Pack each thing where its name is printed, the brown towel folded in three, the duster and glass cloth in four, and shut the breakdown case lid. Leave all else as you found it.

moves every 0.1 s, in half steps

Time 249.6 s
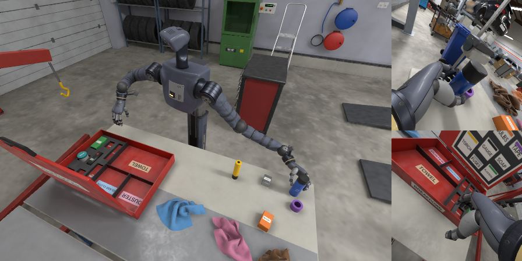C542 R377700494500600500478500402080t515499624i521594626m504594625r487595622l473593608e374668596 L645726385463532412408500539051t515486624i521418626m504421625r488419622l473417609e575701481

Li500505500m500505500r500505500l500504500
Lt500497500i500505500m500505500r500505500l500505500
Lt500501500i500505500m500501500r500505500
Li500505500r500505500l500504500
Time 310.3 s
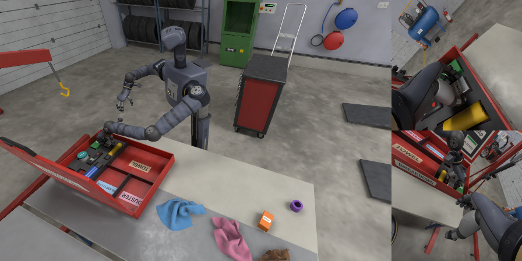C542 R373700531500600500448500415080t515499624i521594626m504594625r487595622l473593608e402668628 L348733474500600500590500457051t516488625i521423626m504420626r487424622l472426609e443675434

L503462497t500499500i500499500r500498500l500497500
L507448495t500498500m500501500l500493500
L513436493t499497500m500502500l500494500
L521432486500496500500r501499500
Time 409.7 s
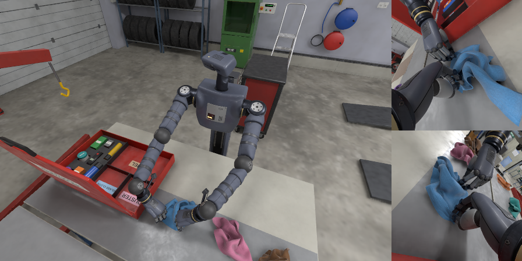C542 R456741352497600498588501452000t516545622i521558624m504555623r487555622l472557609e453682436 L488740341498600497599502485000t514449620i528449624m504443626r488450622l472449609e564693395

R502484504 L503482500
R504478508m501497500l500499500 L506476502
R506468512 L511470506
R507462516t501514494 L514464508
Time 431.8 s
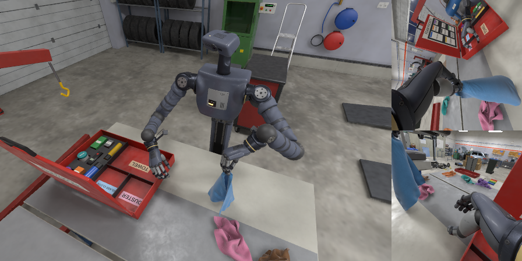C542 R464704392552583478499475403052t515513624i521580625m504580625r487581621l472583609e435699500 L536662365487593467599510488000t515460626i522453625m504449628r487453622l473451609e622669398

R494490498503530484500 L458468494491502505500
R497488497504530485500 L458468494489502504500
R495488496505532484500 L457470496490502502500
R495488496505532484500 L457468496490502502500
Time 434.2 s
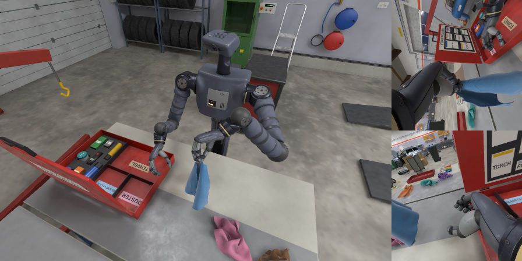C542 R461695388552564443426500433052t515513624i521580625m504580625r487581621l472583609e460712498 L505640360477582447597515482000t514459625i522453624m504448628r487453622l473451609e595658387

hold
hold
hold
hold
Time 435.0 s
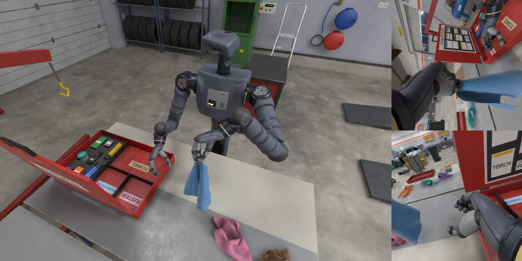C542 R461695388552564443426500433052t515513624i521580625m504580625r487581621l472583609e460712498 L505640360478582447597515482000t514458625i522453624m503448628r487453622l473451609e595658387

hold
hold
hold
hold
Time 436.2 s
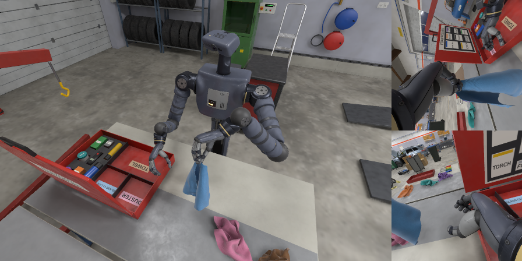C542 R461695388552564443426500433052t515513624i521580625m504580625r487581621l472583609e460712498 L505640360478582447597515482000t514458625i522453624m503448629r487453622l473451609e595658387

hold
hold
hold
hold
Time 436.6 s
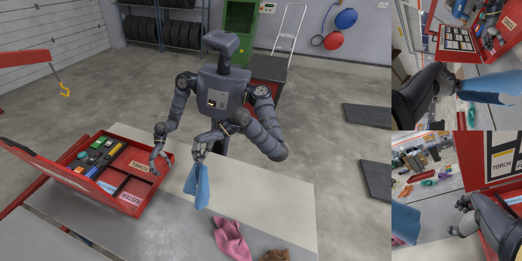C542 R461695388552564443426500433052t515513624i521580625m504580625r487581621l472583609e460712498 L505640360478582447597515482000t514458625i522453624m503448629r487453622l473451609e595658387

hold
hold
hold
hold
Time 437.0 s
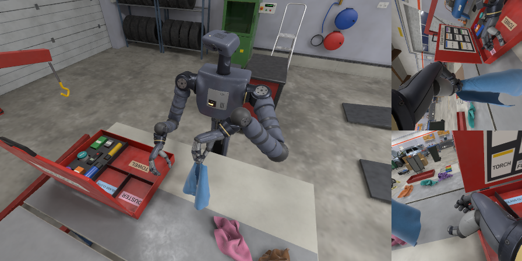C542 R461695388552564443426500433052t515513624i521580625m504580625r487581621l472583609e460712498 L505640360478582447597515482000t514458625i522453624m503448629r487453622l473451609e595658387

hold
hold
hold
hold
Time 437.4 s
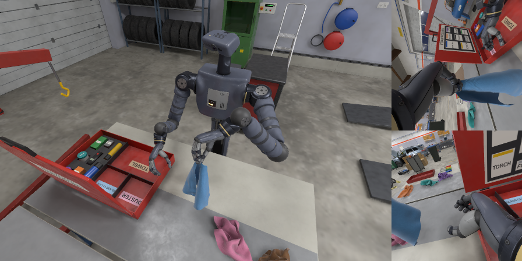C542 R461695388552564443426500433052t515513624i521580625m504580625r487581621l472583609e460712498 L505640360478582447597515482000t514458625i522453624m503448629r487453622l473451609e595658387

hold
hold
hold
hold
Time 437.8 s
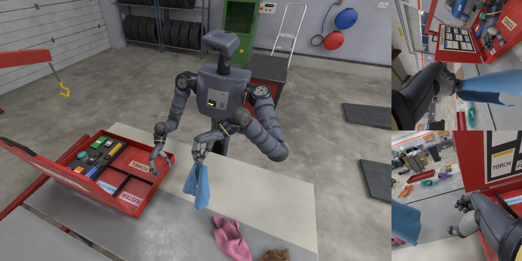C542 R461695388552564443426500433052t515513624i521580625m504580625r487581621l472583609e460712498 L505640360478582447597515482000t514458625i522453624m503448629r487453622l473451609e595658387

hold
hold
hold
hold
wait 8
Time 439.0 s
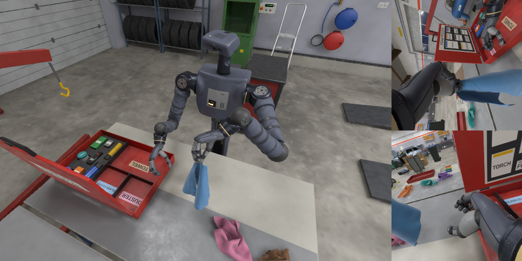C542 R461695388552564443426500433052t515513624i521580625m504580625r487581621l472583609e460712498 L505640360478582447597515482000t514458625i522453624m503448629r487453622l473451609e595658387

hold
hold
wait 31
R503500500 L500500500500498500500
R503498500 L500500497500494503500
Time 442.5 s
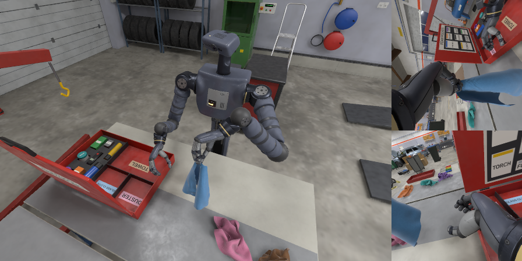C542 R461695388552564443426500433052t515513624i521580625m504580625r487581621l472583609e460712498 L505640360478582447597515483000t514458625i522453624m503448629r487453622l473451609e595658387

R506498499 L500500497502492504500
R506496499498500499500 L500500497503490505500
R508496499t500502500i500499500l500499500 L498498496504488508500
R510496500498500499500t500501500 L497498495505484509500
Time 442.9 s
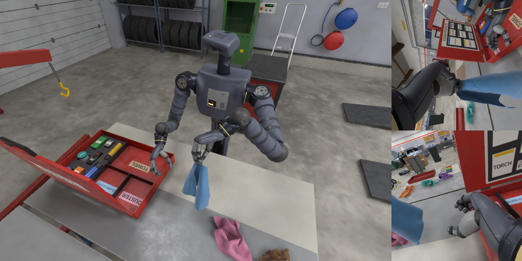C542 R463694388552564443426500433052t515513624i521580625m504580625r487581621l472583609e461712498 L505640359478582447598520491000t514458625i522453624m503448629r487453622l473451609e595659387

R511496499498500499500r500499500 L497500495505482509500
R511494499497500497500m500499500 L497502495507482511500
R514492499t500501500m501500500l500499500 L498500493507480511500
R517492498497500497500t500505500i500497500m500499500e503500500 L498498493506478512500
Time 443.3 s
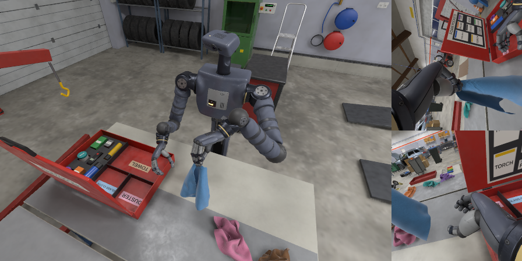C542 R465693387553562442426500433050t515514624i521579625m504580625r487580622l472582609e462712497 L504640358479583448596528506000t514458625i522453624m503447629r487453622l473451609e594661388

R518492499t500501500i500499500r500499500e496498502 L498500493506478512500
R518494499498500496500t500505500i500497500m500498500 L498500493507480511500
R520492498497500495500t499500500i500499500m501500500r500498500l500499500 L497500495507480511500
R524490496495500496500t500499500m500498500e505502497 L497500495506480512500
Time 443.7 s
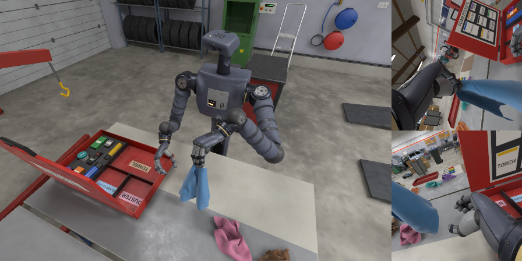C542 R469692387554559441426500433044t515518624i521577625m504579625r487579622l472581609e463712497 L504640357480584449591535522000t513458625i522453624m503447629r487453622l473451609e592663389

R525490497497500497500t500499500m499500500l500498500e496498499 L498500493506478512500
R524488499497500497500m500498500r500499500e496498499 L496498492507478511500
R524488499495500496500m500500501r500499500e496498499 L495500493507480511500
R523490498495500496500t500505500i500497500m500499500e496500499 L498500493506480512500
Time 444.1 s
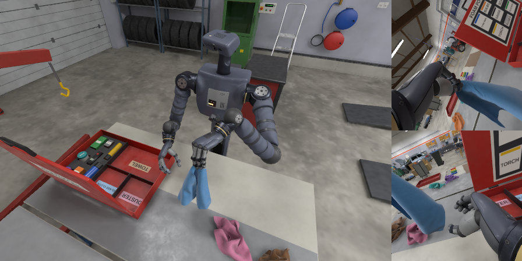C542 R475689386556556439426500433045t515517624i521577625m504577625r487577622l472579609e463712497 L503640355480585451583541538000t513458625i522453624m503447629r487453622l473451609e589665389

R520492498497500497500t500501500i500499500r500499500l501499500e497500497 L498500493506478512500
R521492499497500497500t500505499i500497499m500498499e503500497 L498498493507478511500
R520492498497500497500t500499500i501500500m500498500r500499500l500499500e507502498 L498500493507480511500
R517494498497500497500i500501500l500499500e503500497 L496500492506480512500
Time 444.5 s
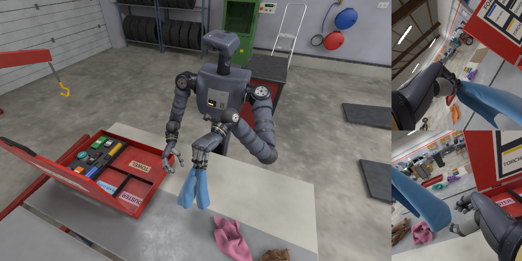C542 R479687386557554437426500433039t515521624i521574625m504576625r487576622l473578609e463712496 L503640353481585452572546553000t513458625i522453624m503447629r487453622l473451609e586667390

R514494499498500496500t500499500i500501500m500501500r500499500e497498497 L495500493506478512500
R511494499t500499500m500499500e498498499 L498500493505480509500
R511496499498500499500t500501500m500499500r500499500l500499500e504500498 L498500493505482509500
R511496499t500499500e498500499 L498500496505484509500
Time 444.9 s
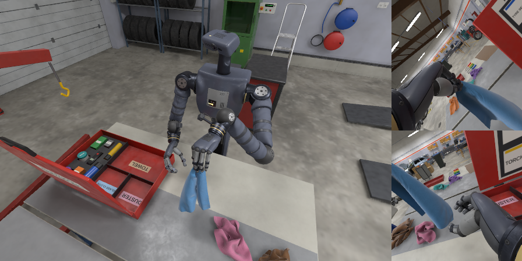C542 R482686385557552437426500433041t515519624i521575625m504575625r487576622l473578609e463712496 L502640352481586452560549563000t513458625i522453624m503447629r487453622l473451609e582668391

R510496500498500499500e490498500 L498500496504486508500
R507496501 L498498496503488505500
R506498499498500499500 L498498499503492503500
Rt500501500 L498498499500494503500
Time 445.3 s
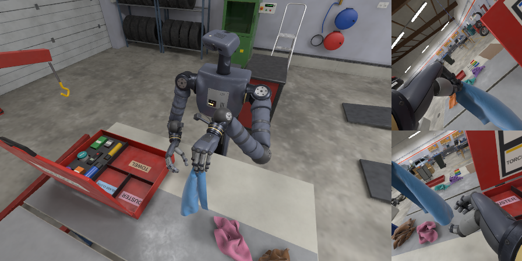C542 R484685385558551436426500433041t515519624i521575625m504575625r487575622l472577609e462712495 L502640351481587454551549571000t513458625i522453624m503447629r487453622l473451609e579668391

R503500500 L501500498500496503500
hold
L500500500
hold
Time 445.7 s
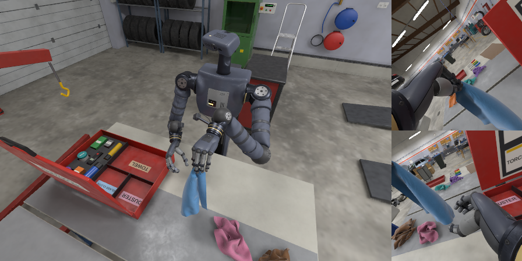C542 R484685385558550436426500433040t515519624i521575625m504575625r487575622l472577609e463712495 L502640351481586453549550572000t513458625i522453624m503447629r487453622l473451609e579668392

hold
hold
hold
hold
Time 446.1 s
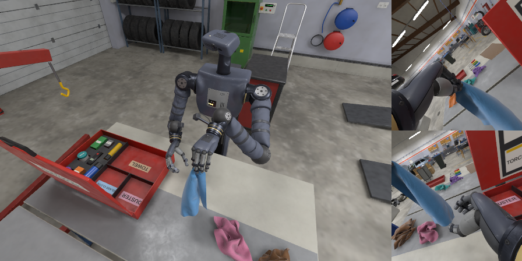C542 R484685385558550436426500433040t515519624i521575625m504575625r487575622l472577609e463712495 L502640351481586453549550572000t513458625i522453624m503447629r487453622l473451609e579668392

hold
hold
hold
hold
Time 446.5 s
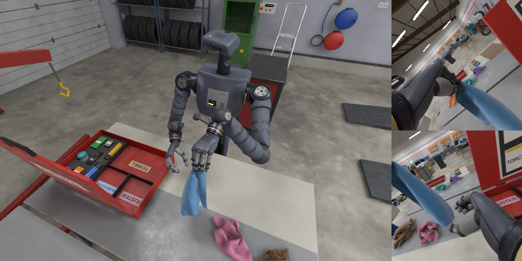C542 R484685385558550436426500433040t515519624i521575625m504575625r487575622l472577609e463712495 L502640351481586453549550572000t513458625i522453624m503447629r487453622l473451609e579668392

hold
hold
hold
R499500502500498500500 L502500501500502500500
R497500500 L503500503500504500500
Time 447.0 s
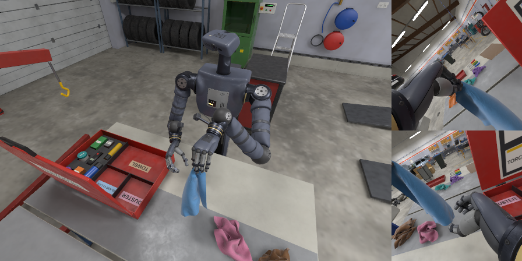C542 R484685385558550436426500433040t515519624i521575625m504575625r487575622l472577609e462712495 L502640351480586454550550571000t513458625i522453624m503447629r487453622l473451609e579668392

R495500503500498500500 L503500505502508501500
R493500505500496500500 L507498508502512501500
R489500507500496500500 L510498510500514500500
R487500507500496500500 L510500513502518501500
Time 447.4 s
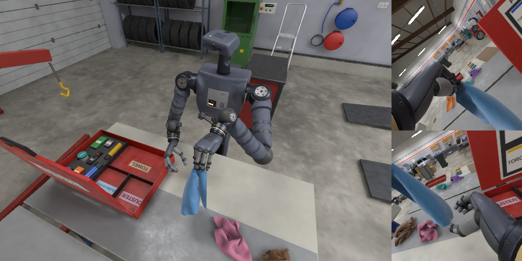C542 R482685386560550438428500431040t515519624i521575625m504575625r487575622l472577609e460711497 L503640353476587456556549567000t513458625i522453624m503447629r487453622l473451609e582669392

R482500509500494500500 L511502514502524501500
R480502509500492500500 L515502517503528500500
R477502512500490500500 L516500518503530500500
R474502513498490499500 L516500518503532503500
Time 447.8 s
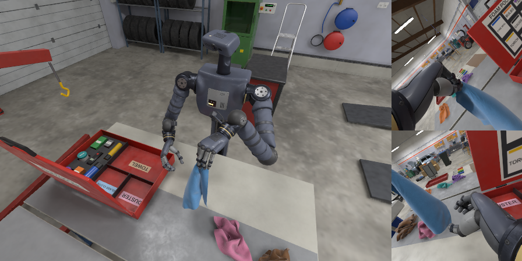C542 R478686389564550442432500426040t515519624i521575625m504575625r487575622l472577609e454709500 L506640357467587464569548554000t513458625i522453624m503447629r487453622l473451609e588671392

R473502514498490499500 L515502520503532503500
R473502514500490500500 L516500521503532503500
R476502514500490500500 L518500519503532503500
R477502512500490500500 L516502518503532500500
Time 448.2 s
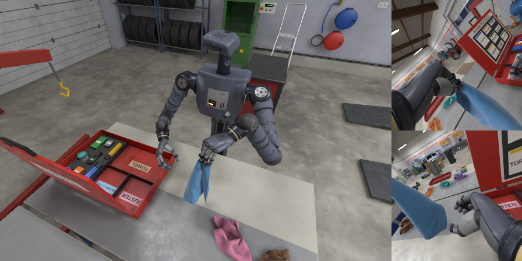C542 R472686392568550446438500421040t515519624i521575625m504575625r487575622l472577609e446706505 L509640362458587475579549537000t513458625i522453624m503447629r487453622l473451609e595673394

R480502512500490500500 L516502518503532500500
R484500510500490500500 L516502518503532503500
R487502510500490500500 L516502518503532503500
R489502507500490500500 L516500518503532503500
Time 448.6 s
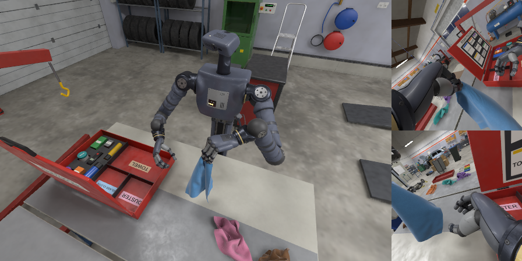C542 R469687394572550452444500417040t515519624i521575625m504575625r487575622l472577609e440702508 L512641366452587487585549518000t513458625i522453624m503447629r487453622l473451609e599674394

R492502507500492500500 L513500518504532501500
R495500506500492500500 L512500520503534500500
R498502506500492500500 L511500522502534501500
R502502504500492500500 L509500520502532501500
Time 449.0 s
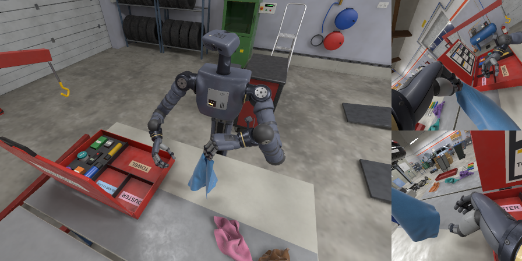C542 R468687396574550456449500414040t515519624i521575625m504575625r487575622l472577609e436700510 L515641371450587499587550499000t513458625i522453624m503447629r487453622l473451609e599674394

R503502503500492500500 L508502522502530501500
R502502504500492500500 L505502522500532500500
R502502504500492500500 L502502523501532498500
R502502504500492500500 L501500524501530498500
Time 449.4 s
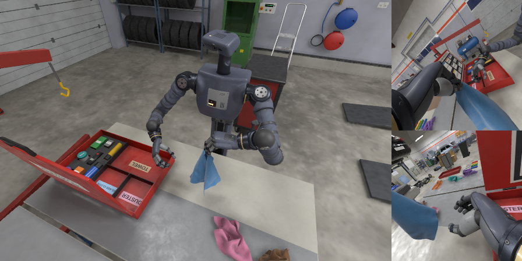C542 R469687397577550461455500411040t515519624i521575625m504575625r487575622l472577609e434698510 L516641376452587513584550477000t513458625i522453624m503447629r487453622l473451609e597673393

R502502504500492500500 L501500524500530500500
R503502503500492500500 L501500524500532500500
R503500503500492500500 L500502526501532498500
R502500504500492500500 L498502524501530498500
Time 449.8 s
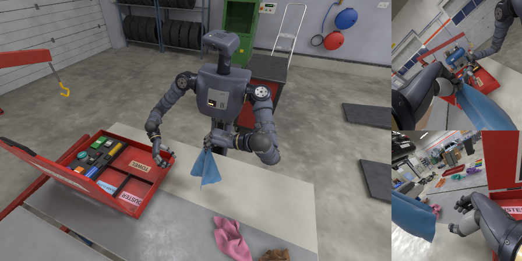C542 R470688397580550466460500408040t515519624i521575625m504575625r487575622l472577609e433697510 L516642382457587524576550458000t513458625i522453624m503447629r487453622l473451609e592671392

R502502504500492500500 L498500524502530501500
R502502504500492500500 L499500527500532500500e481490495
R502502504500492500500 L499502527500532500500e492482491
R503502503500492500500 L498500524500530500500e499478489
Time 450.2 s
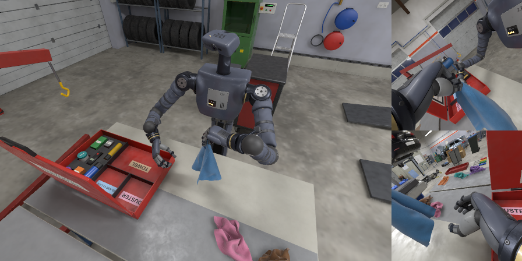C542 R470688398581550471466500406040t515519624i521575625m504575625r487575622l472577609e431696510 L516642388463587534564550441000t513458625i522453624m503447629r487453622l473451609e588669391

R503502503500492500500e490492500 L498500524500530500500e499476489
R503502503500492500500 L500500526500532500500e495476491
R502500504500494500500 L498502524500530500500e495476491
R502502504500494500500 L498502524500526500500e498476490
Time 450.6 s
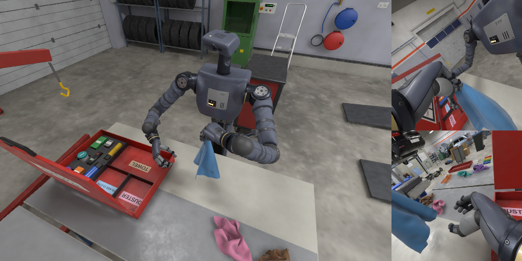C542 R471689399583550475471500404040t515519624i521575625m504575625r487575622l472577609e430695509 L516642394472587541549550428000t513458625i522453624m503447629r487453622l473451609e588663389

R500500503500494500500 L499500520501524498500e496478492
R502500501500496500500 L500500516501520498500e489484494
R502500501500496500500 L500500513500516500500e490490497
R502502501 L498500512500512500500e497490497
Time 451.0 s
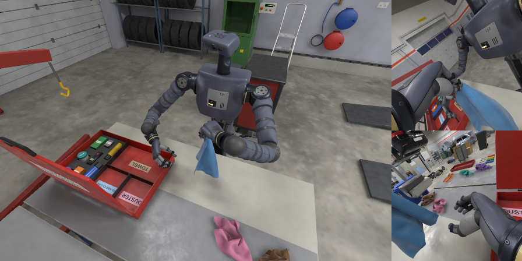C542 R471689400584550478475500403040t515519624i521575625m504575625r487575622l472577609e429694509 L516642398478587545538550422000t513458625i522453624m503447629r487453622l473451609e586660387

L499500507500508500500e501488496
L500500503500504500500e505490497
hold
hold
